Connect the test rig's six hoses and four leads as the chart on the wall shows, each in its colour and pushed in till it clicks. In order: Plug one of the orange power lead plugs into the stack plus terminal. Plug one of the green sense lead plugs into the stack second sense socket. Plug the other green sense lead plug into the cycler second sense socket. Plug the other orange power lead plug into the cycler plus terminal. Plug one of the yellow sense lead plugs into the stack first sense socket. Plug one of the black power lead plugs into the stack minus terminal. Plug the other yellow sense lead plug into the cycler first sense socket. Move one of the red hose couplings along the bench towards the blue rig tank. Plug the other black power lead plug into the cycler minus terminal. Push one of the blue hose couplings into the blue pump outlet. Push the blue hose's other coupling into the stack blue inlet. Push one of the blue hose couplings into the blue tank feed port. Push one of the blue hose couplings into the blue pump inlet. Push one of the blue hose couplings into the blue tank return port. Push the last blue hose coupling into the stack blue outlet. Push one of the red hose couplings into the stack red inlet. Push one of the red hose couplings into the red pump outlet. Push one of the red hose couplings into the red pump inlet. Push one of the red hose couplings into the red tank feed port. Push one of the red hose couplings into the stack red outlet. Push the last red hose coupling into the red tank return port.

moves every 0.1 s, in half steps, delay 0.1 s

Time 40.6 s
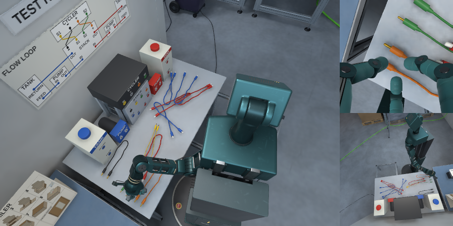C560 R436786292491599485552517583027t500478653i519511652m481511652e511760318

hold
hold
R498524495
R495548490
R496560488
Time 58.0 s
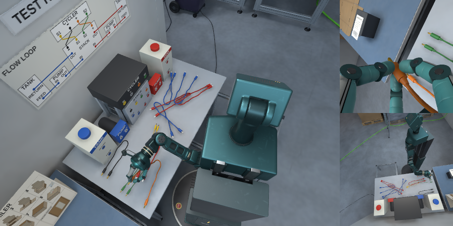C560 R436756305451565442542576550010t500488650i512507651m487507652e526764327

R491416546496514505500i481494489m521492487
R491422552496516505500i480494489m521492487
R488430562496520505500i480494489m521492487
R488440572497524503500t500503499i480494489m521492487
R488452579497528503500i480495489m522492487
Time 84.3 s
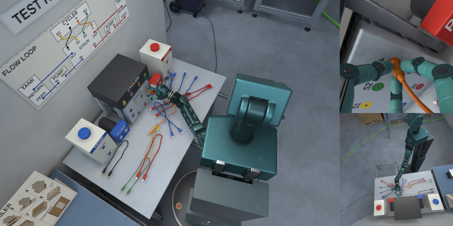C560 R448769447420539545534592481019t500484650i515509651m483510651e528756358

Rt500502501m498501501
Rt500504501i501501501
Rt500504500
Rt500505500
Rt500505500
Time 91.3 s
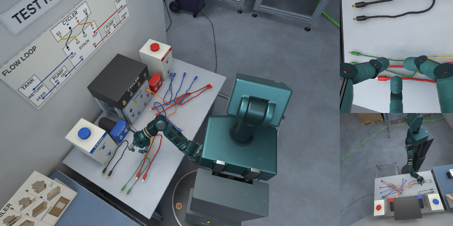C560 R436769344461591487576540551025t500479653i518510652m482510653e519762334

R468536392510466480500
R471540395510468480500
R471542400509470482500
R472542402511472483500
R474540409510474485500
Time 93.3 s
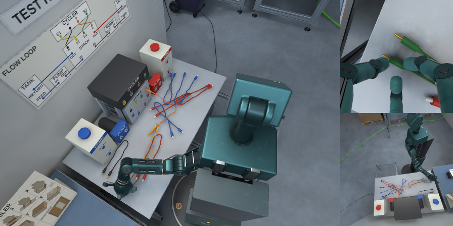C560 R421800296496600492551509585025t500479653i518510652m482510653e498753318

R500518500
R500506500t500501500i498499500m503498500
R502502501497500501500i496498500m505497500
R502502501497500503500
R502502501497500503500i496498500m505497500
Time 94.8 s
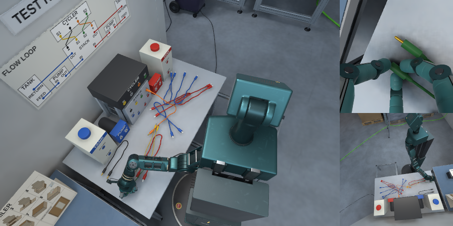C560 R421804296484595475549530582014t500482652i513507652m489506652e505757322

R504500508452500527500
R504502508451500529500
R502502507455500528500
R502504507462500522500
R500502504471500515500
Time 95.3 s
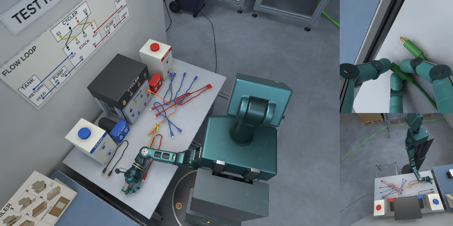C560 R422803297463570439536571560014t500482652i513507652m489506652e512760328

R501500503485500507500m508496496
R500498500495500502500
Ri492496496
hold
Ri492496496m508496496
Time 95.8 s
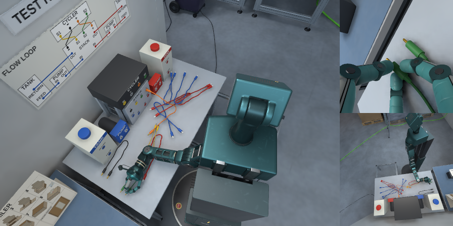C560 R422803298458558430530581550011t500486650i513507652m489506652e510759330

Ri492496496m508496496
Ri492496496m508496496
R502494501t500504499i488494494m512494493
R510472502t500510495i480489487m520489486
R518448504500502500500t500514492i475486482m526486481
R524430509i475487482m526486481
R530422516500504500500t500510494i475487482m526487481
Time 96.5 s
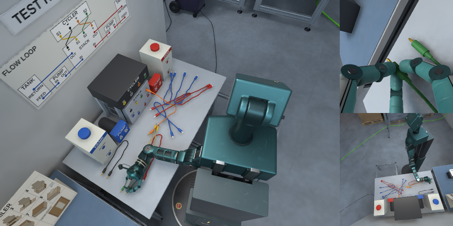C560 R424798298458559431531581550007t500490649i512507651m490506651e515761329

R534420523i475487482m526487481
R536424528497504501500i474487482m526487481
R538430535497506501500i474487482m526487481
R542434541500506500500i474488482m526487481
R543438546500504500500t500509495i474488482m526488481
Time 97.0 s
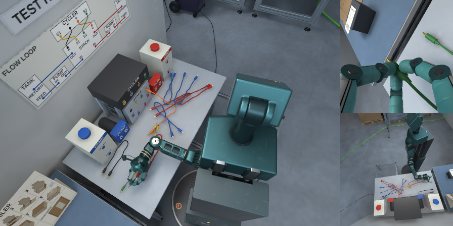C560 R433778305455558433533581548007t500490649i512507651m490506651e525764328

R544440548500504500500i474488482m527488481
R543442550500506500500i474488482m527488481
R543442550500506500500i474488482m527488481
R544442548498504499500i473489482m527488481
R546442549498504499500i473489481m527488480
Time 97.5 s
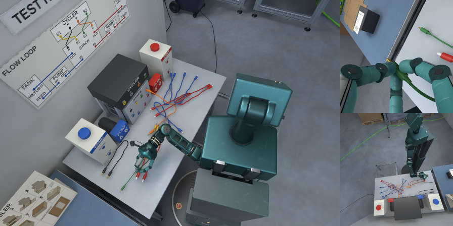C560 R444762318451559435535581547007t500490649i512507651m490506651e530765330

R544440548500506500500i473489481m527489480
R544440548i473489481m527489480
R545440546500504500500i473489482m528489481
R543438546500504500500i473489482m527489481
R543436544500504500500t500508496i473489482m527489481
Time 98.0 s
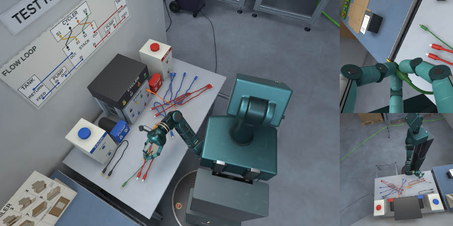C560 R456746330448558438537581545007t500490649i512507651m490506651e530764336

R543436544500504500500i472490481m528489481
R543436544500504500500i472490481m528490481
R543436544500504500500i472490481m528490481
R543436544498504499500i472490481m528490480
R544436542497506503500t500507496i472490481m528490480
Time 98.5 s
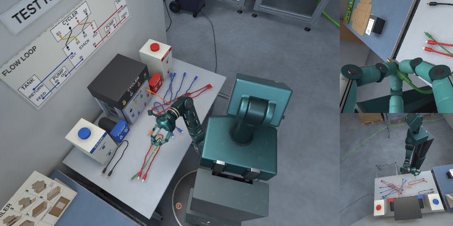C560 R467729342445558440539581543007t500490649i512507651m490506651e528760348

R543434539495506507500i472490481m528490480
R542430537492508510500i472490481m528490480
R538428535488512515500i472490481m528490480
R535428532485514518500t500507497i472490481m529490480
R534428530481514523500t500506497i471490481m528490480
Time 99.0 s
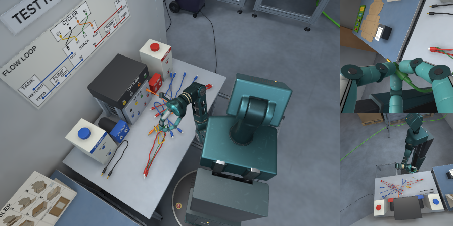C560 R478711353437551441536586536007t500490649i512507651m490506651e531754362

R531430526478514524500i471490481m528490480
R525442520479514522500i472491481m528490480
R517458513483510517500i472491481m528491480
R506478507i471491480m529491480
R501494503497502503500i471491480m529491480
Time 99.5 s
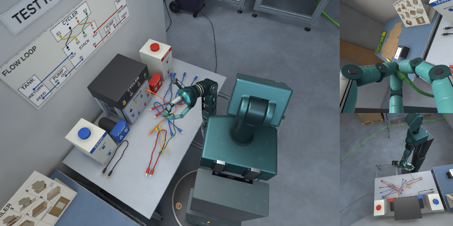C560 R485694359422527443522596516007t500490649i512507651m490506651e538754365

Rt500505497i471491480m529491480
Ri472491481m528491480
Ri472492481m529491480
Rt500505498i472491481m529491480
Ri471491481m529491480
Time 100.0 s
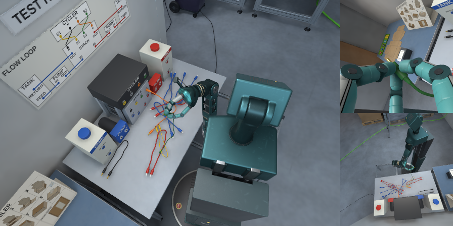C560 R485693359422526443521597515007t500490649i512507651m490506651e539754364

Ri472492481m529491480
Rt500504498i472492481m529491480
Ri471492481m529491480
Ri471492481m529492480
Ri471492481m529492480
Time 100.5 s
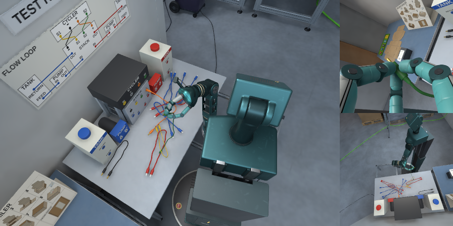C560 R485693359422526443521597515007t500490649i512507651m490506651e539754364

Ri471492481m529492480
Ri471492481m529492480
R498498499t500503499i471492481m529492480
R484496492499500502500i471492481m529492480
R465494485496500505500i471492481m529492480
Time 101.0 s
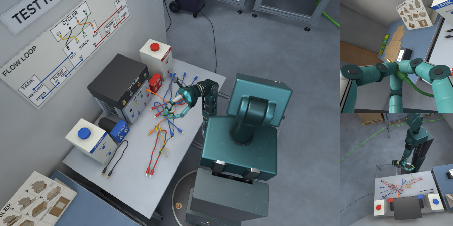C560 R485693359422526443521597515007t500490649i512507651m490506651e539754365

R448490479495500509500i471493481m530492480
R441488474494500511500i471493481m530492480
R438486473495500509500i471493481m530492480
R440484473495500509500t500502499i471493481m530492480
R441480476495500509500i471493480m530492479
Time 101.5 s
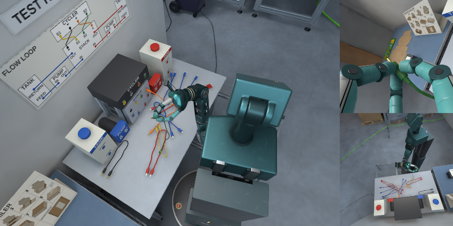C560 R472690354421518442515598511007t500490649i512507651m490506651e531756360

R440478478493500508500i471493480m530492479
R440474478i471493480m530492479
R442470478496502505500i471493481m530492479
R443466481i471493481m530492479
R447464482497500503500i471493481m530493479
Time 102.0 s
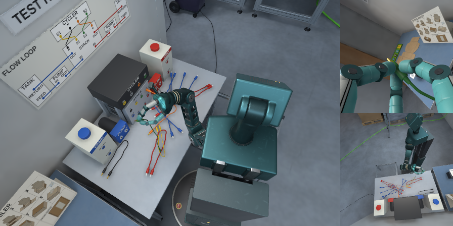C560 R456684347420511441509599506007t500489649i512507651m490506651e520754358

R454464485i471493481m530493479
R464468489i471493481m530493479
R479478494499502502500i471493480m530493479
Ri471493480m530493479
Rt500501500i471493481m530493479
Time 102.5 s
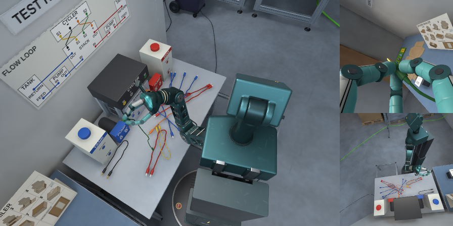C560 R445676344420509441507600505007t500489649i512507651m490506651e510749359

Ri471493481m530493479
Ri471493481m530493479
Rt500502499i471493481m530493479
Ri471493481m530493479
Ri471493481m530493479
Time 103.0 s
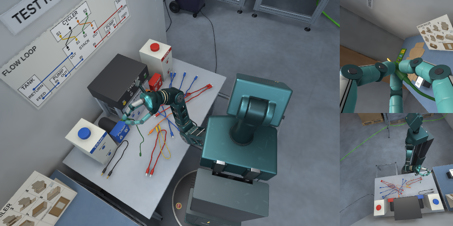C560 R445676344419508441507600505007t500489650i512507651m490506651e510749359

Ri471493481m530493479
Ri471493481m530493479
Ri471493481m530493479
Ri471493481m530493479
Rt500501500i471493481m530493479
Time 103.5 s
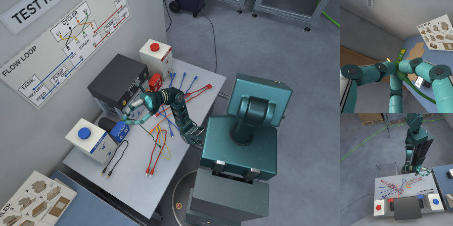C560 R445676344419508441507600505007t500489649i512507651m490506651e510749359

Ri471493481m530493479
Ri471493481m530493479
Ri471493481m530493479
Ri471493481m530493479
Ri471493481m530493479
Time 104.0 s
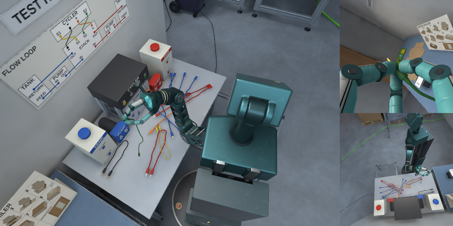C560 R445676344419508441507600505007t500489650i512507651m490506651e510749359

Ri471493481m530493479
Ri471493481m530493479
Ri471493481m530493479
Ri471493481m530493479
Ri471493481m530493479
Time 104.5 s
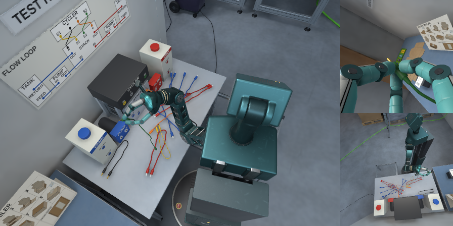C560 R445676344419508441507600505007t500489650i512507651m490506651e510749359

Ri471493481m530493479
Ri471493481m530493479
Ri471493481m530493479
Ri471493481m530493479
Ri471493481m530493479
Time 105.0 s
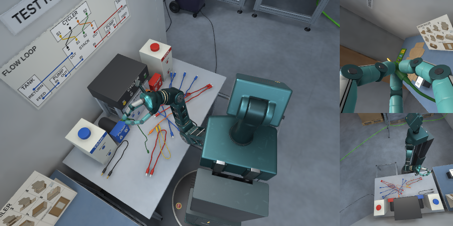C560 R445676344419508441507600505007t500489650i512507651m490506651e510749359

Ri471493481m530493479
Ri471493481m530493479
Ri471493481m530493479
Ri471493481m530493479
Ri471493481m530493479
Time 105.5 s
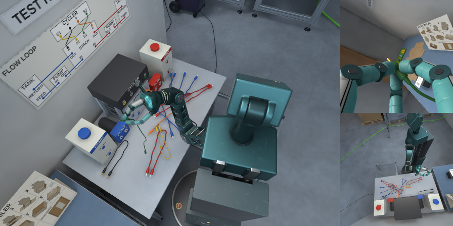C560 R445676344419508441507600505007t500489650i512507651m490506651e510749359

Ri471493481m530493479
R492500499501500498500i471493481m530493479
R470502495504502495500i471493481m530493479
R445504492507504492500i471493481m530493479
R424506491508506490500i471493481m530493479
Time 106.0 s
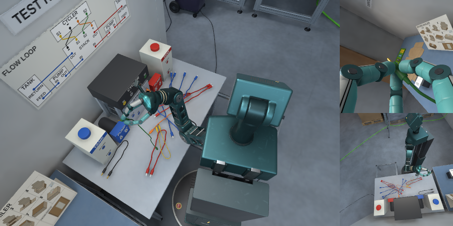C560 R443676344419510442509599506007t500489650i512507651m490506651e509748359

R413508493509508488500i471493481m530493479
R410514494511510487500i471493481m530493479
R418526497513512483500i471493481m530493479
R432544505512514479500i471493481m530493479
R454562515513516477500i471493481m530493479
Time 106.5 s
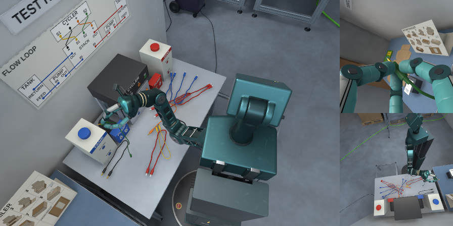C560 R421680342418525449521597514007t500489650i512507651m490506651e496742356

R484572526512516479500i471493481m530493479
R509576538509516482500i471493481m530493479
R525572548507516486500i471493481m530493479
R532568552505518487500i471493481m530493479
R534564553504518489500i471493481m530493479
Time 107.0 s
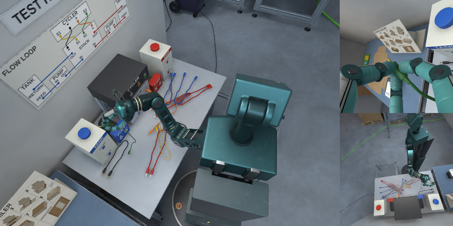C560 R417699350417543464539590518007t500489650i512507651m490506651e500746354

R536562554504518489500i471493481m530493479
R537560556504516489500i471493481m530493479
R539560557503518491500i471493481m530493479
R538560559502518490500i471493481m530493479
R538558559502518490500i471493481m530493479
